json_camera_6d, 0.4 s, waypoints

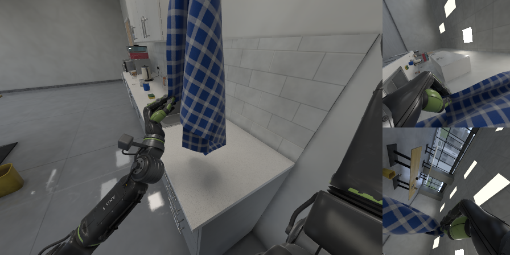R 20 -423 164, -54 -31 78, -84 12 -54, 0, tips 15 40 125, 21 49 125, 6 48 126, -13 47 122, -27 49 109. L -67 -94 410, 64 -74 23, 73 48 -49, 0, tips 14 -40 124, 22 -50 126, 5 -47 125, -12 -47 122, -28 -49 110. Head -28 33. Camera 525, 0 -84 -55
{"right": {"position": [0.020, -0.423, 0.164], "rotation": [-0.075, 0.944, 0.321, -0.836, 0.116, -0.537], "gripper": 0.000, "thumb": [0.015, 0.040, 0.125], "index": [0.021, 0.049, 0.125], "middle": [0.006, 0.048, 0.126], "ring": [-0.013, 0.047, 0.122], "little": [-0.027, 0.049, 0.109]}, "left": {"position": [-0.067, -0.094, 0.410], "rotation": [-0.246, -0.480, -0.842, 0.731, 0.478, -0.487], "gripper": 0.000, "thumb": [0.014, -0.040, 0.124], "index": [0.022, -0.050, 0.126], "middle": [0.005, -0.047, 0.125], "ring": [-0.012, -0.047, 0.122], "little": [-0.028, -0.049, 0.110]}, "head": [-0.488, 0.577]}

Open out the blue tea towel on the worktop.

{"right": {"position": [0.029, -0.427, 0.170], "rotation": [-0.119, 0.948, 0.295, -0.840, 0.062, -0.539], "gripper": 0.000, "thumb": [0.020, 0.077, 0.104], "index": [0.019, 0.028, 0.115], "middle": [0.005, 0.037, 0.119], "ring": [-0.013, 0.047, 0.122], "little": [-0.028, 0.049, 0.109]}, "left": {"position": [-0.069, -0.101, 0.406], "rotation": [-0.203, -0.488, -0.849, 0.733, 0.499, -0.462], "gripper": 0.000, "thumb": [0.020, -0.078, 0.103], "index": [0.018, -0.028, 0.114], "middle": [0.005, -0.037, 0.120], "ring": [-0.012, -0.047, 0.122], "little": [-0.027, -0.049, 0.110]}, "head": [-0.488, 0.579]}
